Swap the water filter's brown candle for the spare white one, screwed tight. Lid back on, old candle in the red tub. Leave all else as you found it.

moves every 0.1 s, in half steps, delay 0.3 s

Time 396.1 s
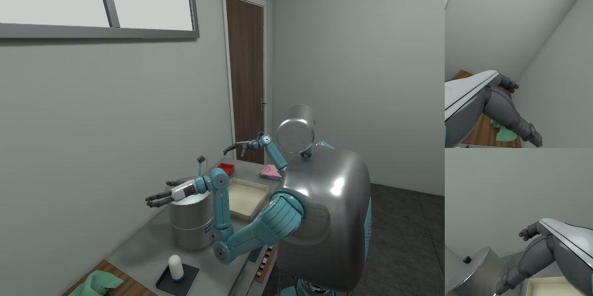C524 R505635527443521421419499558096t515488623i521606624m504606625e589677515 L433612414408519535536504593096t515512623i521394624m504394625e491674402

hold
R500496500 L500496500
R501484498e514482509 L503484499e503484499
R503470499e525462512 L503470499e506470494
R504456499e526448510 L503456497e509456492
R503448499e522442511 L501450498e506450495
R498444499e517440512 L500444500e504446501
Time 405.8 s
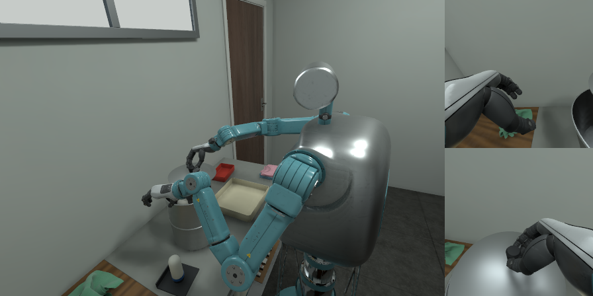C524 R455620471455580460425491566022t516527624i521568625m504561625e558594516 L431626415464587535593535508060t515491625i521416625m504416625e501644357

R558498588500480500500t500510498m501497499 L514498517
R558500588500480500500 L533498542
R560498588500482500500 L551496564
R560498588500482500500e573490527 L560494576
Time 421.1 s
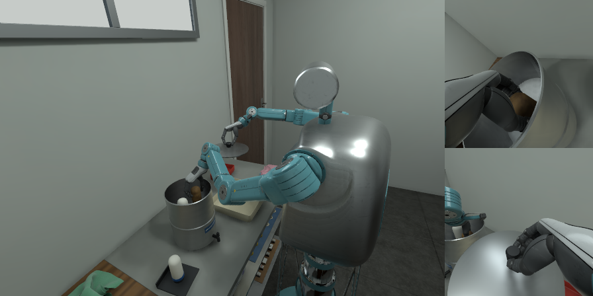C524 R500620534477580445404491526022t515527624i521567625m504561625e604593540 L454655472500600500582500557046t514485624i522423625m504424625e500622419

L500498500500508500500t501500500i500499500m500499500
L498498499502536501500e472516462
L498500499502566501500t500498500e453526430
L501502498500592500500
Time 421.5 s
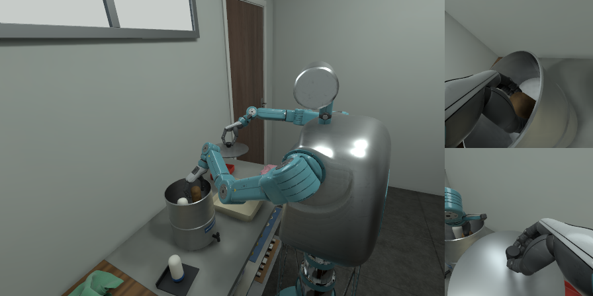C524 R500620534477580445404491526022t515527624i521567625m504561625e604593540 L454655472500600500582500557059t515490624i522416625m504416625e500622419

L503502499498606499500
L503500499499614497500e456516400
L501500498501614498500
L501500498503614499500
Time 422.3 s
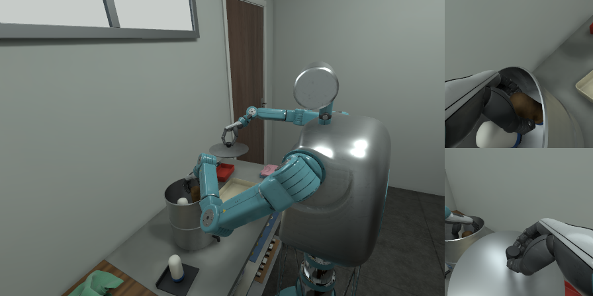C524 R500620534477580445404491526022t515527624i521567625m504561625e604593540 L454655472500600499580500440058t515490624i522416625m504417625e485628388

L498498499502508501500t500496500i500505500m500505500
L500498500500466500500t500496500i500505500m500505500
L502500501500434500500t500501500i499500500m500505500
L502500501500410500500t500501500i499500500m501500500
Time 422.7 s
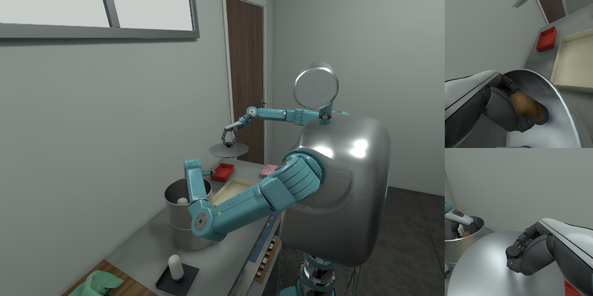C524 R500620534477580445404491526022t515527624i521567625m504561625e604593540 L454655472500600500535500406048t515485624i522422625m504422625e480624381

L500500500500394500500t501490499i499507499m501503499
L500500500500386500500t502479496i500514497m500506498
L500500500500384500500t503473494i500518496m500509497
Rt502509498 L500500500497386501500
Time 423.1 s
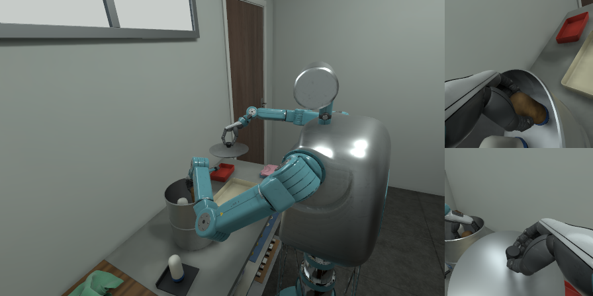C524 R500620534477580445404491526022t515527624i521567625m504561625e604593540 L454655472500600500570500428045t515485624i521423625m504425625e483627385

L500500500497390501500t502481497i499512498m500507499
L502500501497408501500t501495500i499503500m500501500e530462583
L500498500499426502500t500501500i500499500m500499500e532464571
L500500500499450502500t500502500i500498500m500498500e537480554
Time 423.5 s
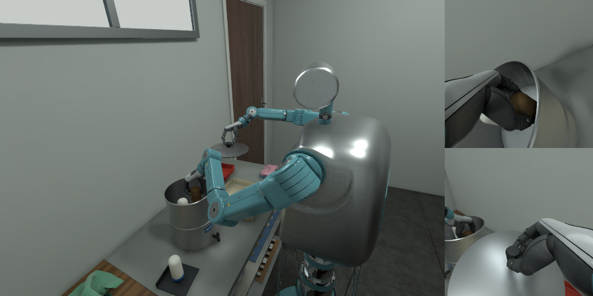C524 R500620534477580445404491526022t515527624i521567625m504561625e604593540 L454655472500600501600500503041t514482624i522426625m504426625e492628403

L502500501500476500500t501498500i500501500m500501500
L500500500500514500500t501499500i500501500m500501500e493508487
L500498500500552500500t501503500i500497500m500497500e463520446
L501500498500582500500t501507500i499492500m500491500
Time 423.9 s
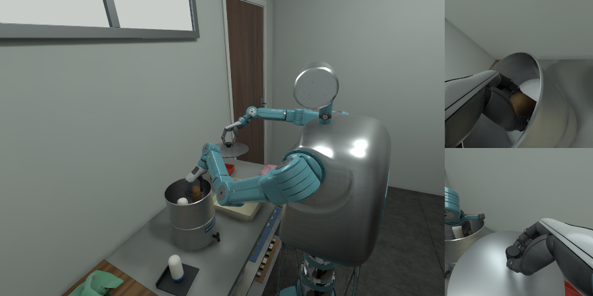C524 R500620534477580445404491526022t516527624i521567625m504560625e604593540 L454655472500600500584500555045t513484624i522424625m504425625e500622418

L501502498498602499500t500508500m501490500e452532405
L502500501500612500500t500504500i499496500m500495500
L503500499501614498500t500501500
L501500498501614498500m500501500
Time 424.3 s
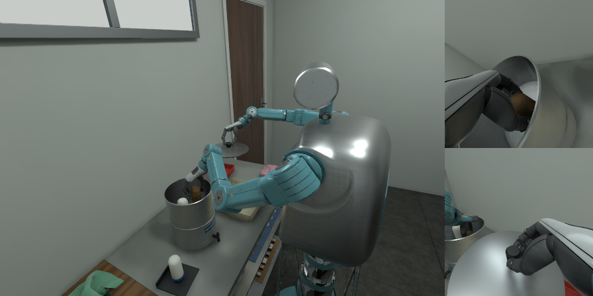C524 R500620534477580444404491526022t516527624i521567625m504560625e604593540 L454655472500600500594500535047t515485624i522422625m504423625e495626410

L498500499500614500500t500498500
L500498500503606499500t500494500i500505500m500505500
L498498499503592499500t500495500
L498498499503562499500t500495500i500505500m500505500
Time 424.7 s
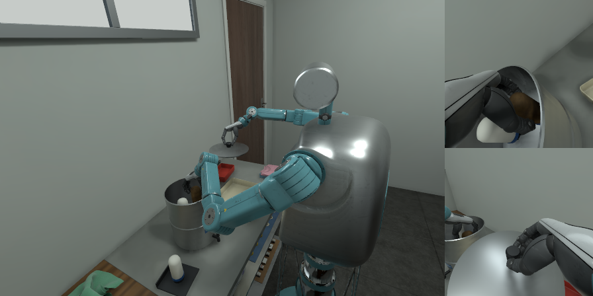C524 R500620534477580445404491526022t516527624i521567625m504560625e604593540 L454655472500600499586500448059t515490624i521417625m504416625e486629390

Lt500496500i500505500m500505500
L500498500503486499500t500496500i500505500m500505500
L500500500500450500500t500496500i500505500m500505500
L500500500500420500500t500501500i501500500m500505500
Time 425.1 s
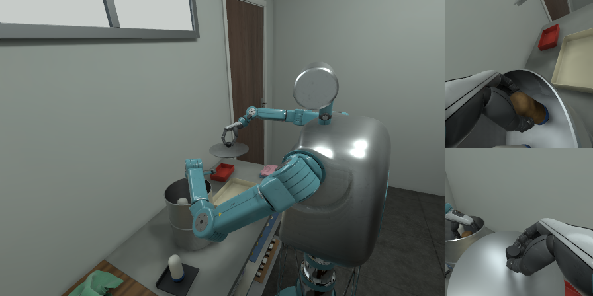C524 R500620534477580445404491526022t516527624i521567625m504560625e604593540 L454655472499600500537500407049t515486624i521421625m504421625e481625382

L500500500500400500500t501495499i500504499m500502499
L500500500500390500500t502484497i500511498m500504498
L500500500498386499500t503474494i499517496m500507497
L500500500497386501500t503474494i499517496m500508498
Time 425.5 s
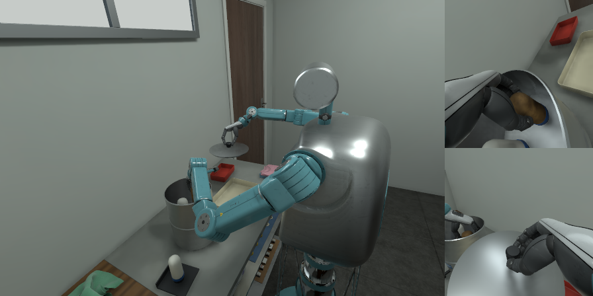C524 R500620534477580445404491526022t516527624i521567625m504560625e604593540 L454655472500600500563500422044t514484625i521424626m504425626e483627384

L500500500497386501500
L500498500499396502500t501488498i499508499m500504499e534460593
L500498500499410502500t500501500i500499500m500499500e535458582
L500498500497436501500i500499500m500498500e541472568
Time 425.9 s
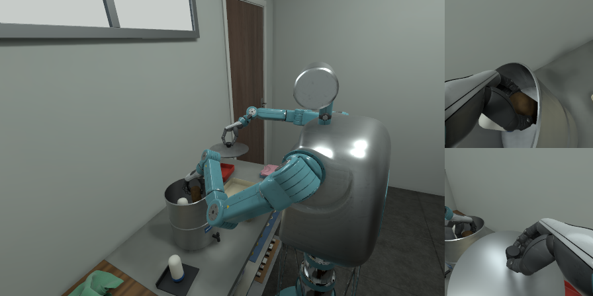C524 R500620534477580445404491526022t516527624i521567625m504560625e604593540 L454655472501600500600499492041t514482624i522426625m504426624e491629401

L502500501498468499500t501501500i500498500m500498500
L502500501500508500500t501499500i500501500m501500500
L501498498499548502500t501501500i500499500m501500500e466520447
L501500498500580500500t500506500i500493500m500493500
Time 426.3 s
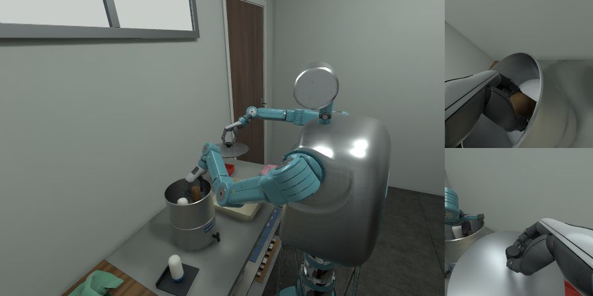C524 R500620534477580445404491526022t516527624i521567625m504560625e604593540 L454655472500600500584500554044t514484624i522424625m503425625e499622418

L501502498498602499500t500507500m500492500e451530405
L500502500500612500500t500505500m500494500
L501500498501614498500t501502500i500499500
L501500498501614498500
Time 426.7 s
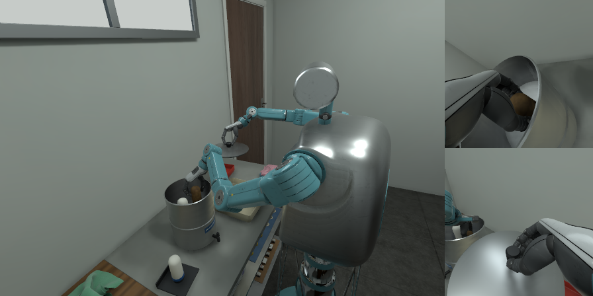C524 R500620534477580445404491526022t516527624i521567625m504560625e604593540 L454655472499600500596501529048t515486624i522422625m504423625e495626410

L500498500501614498500
L500500500503608499500t500494500i499505500m500505500
L498498499503594499500
L498498499503566499500t500494500i500505500
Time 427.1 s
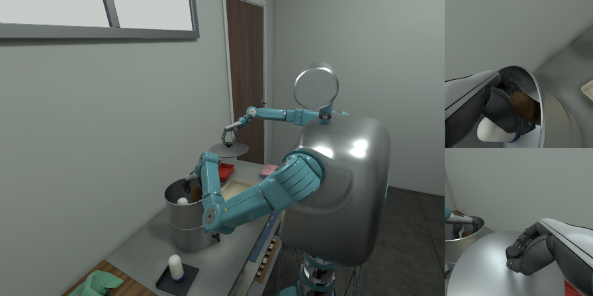C524 R500620534477580444404491526022t516527624i521567625m504560625e604593540 L454655472500600499591500459058t515490624i522417625m504417625e486629391

L497496501503530499500t500495500i500505500m500505500
Li500505500
Lt500501500i500505500m500504500
L500500500500500500500i500499500m500504500
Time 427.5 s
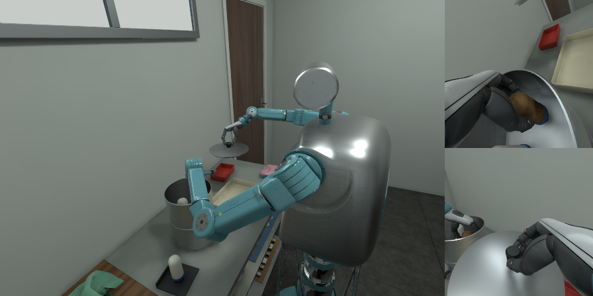C524 R500620534477580445404491526022t516527624i521567625m504560625e604593540 L454655472500600500537500407049t515485624i521421625m504421625e481625382

Rt500509498 L500500500500496500500i500499500m500504500
L501500498500468500500t500495500i500503500m500501500
L501500498500436500500t501485498i500511498m500503499
L501500498500410500500t502475495i499517497m500507498
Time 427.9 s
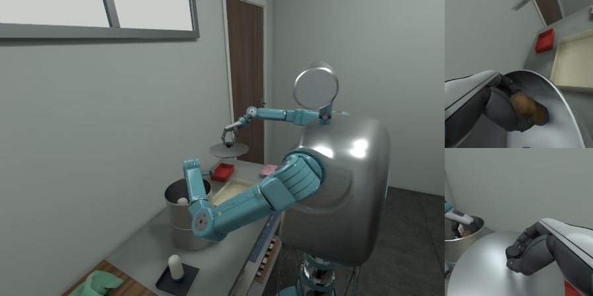C524 R500620534477580445404491526022t516527624i521567625m504560625e604593540 L454655472500600500535500406046t515486624i521424626m504426625e481625382

L500500500500394500500t502474494i499518496m500509497
L500500500498388499500t503474494i499519496m500511497
L500500500497386501500t503474494
L500500500497386501500
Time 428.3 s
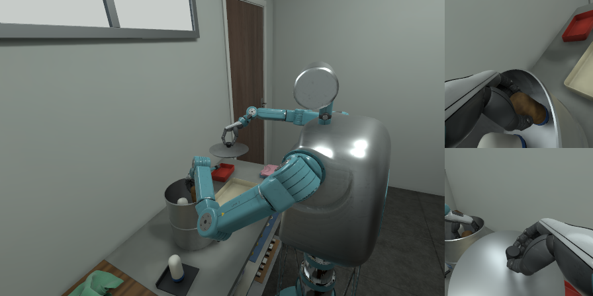C524 R500620534477580445404491526022t515527624i521567625m504560625e604593540 L454655472500600500568500427042t515483624i522425625m504426625e484628385

L502500501499388502500t502480496i499513497m501507498
L502500501497402501500t501493499i500504499m500502499e528458584
L499498502497420501500t501500500i500499500m500499500e537460577
L502500501500450500500t501501500i500499500m500499500e541480557
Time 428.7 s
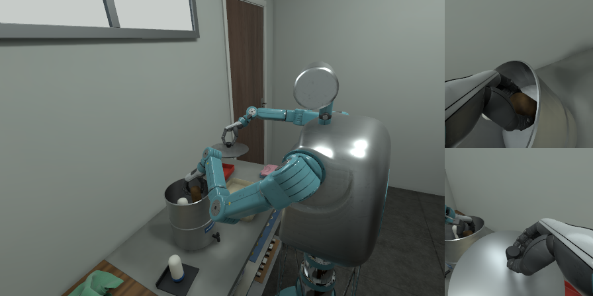C524 R500620534477580445404491526022t515527624i521567625m504560625e604593540 L454655472500600501599500511041t514483624i522427625m503427625e492629403

Lt501499500
L501500498500522500500t501500500e487512481
L500500500498558499500t500504500i500497500m500497500e458522441
L500502500498588499500t500507500i499492500m500492500
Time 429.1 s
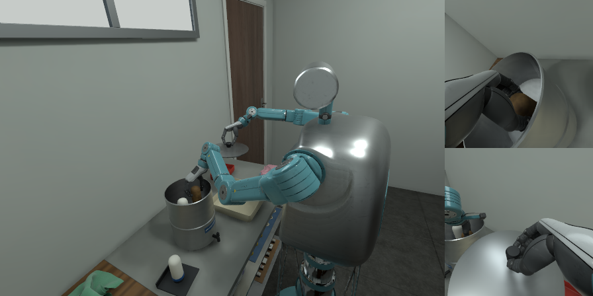C524 R500620534477580445404491526022t515527624i521567625m504560625e604593540 L454654472500600501583500557045t514484624i522424626m503425625e500622419

L501502498500606500500t500507500i499491500m500491500e454530401
Rt502510498 L501500498500612500500t500503500i499495500m500495500
L501500498500614500500i500499500
L500500500501614498500i500501500
